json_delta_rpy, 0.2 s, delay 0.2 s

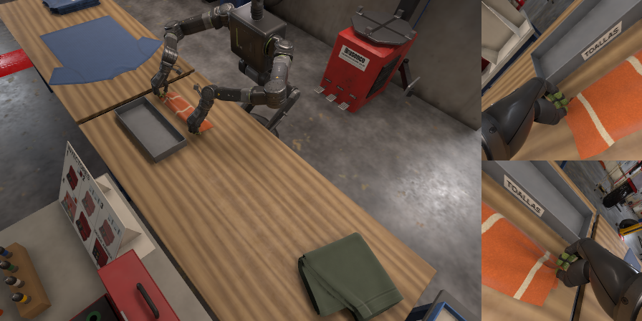R 552 -155 33, -10 -5 -99, 99 5 -11, 4, tips 16 39 123, 21 58 125, 4 58 124, -12 54 122, -28 56 109. L 554 173 34, -10 0 -100, -99 1 10, 1, tips 16 -43 123, 21 -59 125, 4 -58 124, -12 -53 122, -28 -56 109. Base. Camera 1051 1012 1095, -42 -42 -81, -76 65 6

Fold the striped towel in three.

{"right": {"position": {"x": -7.3, "y": 0.2, "z": -0.1}, "rotation": {"roll": 0.0, "pitch": 0.4, "yaw": 0.0}, "grip": 0.00}, "left": {"position": {"x": -6.1, "y": -0.4, "z": -0.6}, "rotation": {"roll": 0.0, "pitch": 0.6, "yaw": 0.0}, "grip": 0.00}}
